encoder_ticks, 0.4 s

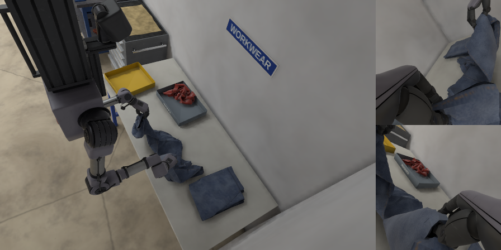R joints -19 7 108 35 -50 -41, 378 -225 1044, 15 10 -98, 84 52 18, 0, tips 23 61 116, 24 82 129, 5 47 126, -13 68 122, -33 69 110. L joints -16 -4 111 31 -62 -51, 380 153 1066, 13 -12 -98, -73 66 -18, 2, tips 15 -32 124, 21 -49 125, 5 -49 127, -11 -45 121, -28 -48 109. Torso joints 793. Base. Camera -12 -748 2415, 39 43 -81, 86 -48 16
1837,2124,3277,2446,1479,1586,0,23,61,116,24,82,129,5,47,126,-13,68,122,-33,69,110,1869,2005,3312,2406,1343,1468,2,15,-32,124,21,-49,125,5,-49,127,-11,-45,121,-28,-48,109,793,0,0,2048

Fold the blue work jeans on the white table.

1837,2125,3278,2446,1478,1587,0,20,71,109,24,80,129,5,36,119,-13,68,122,-32,69,110,1869,2005,3313,2404,1341,1469,0,19,-71,106,19,-28,115,5,-36,119,-11,-42,119,-28,-49,109,793,0,0,2048
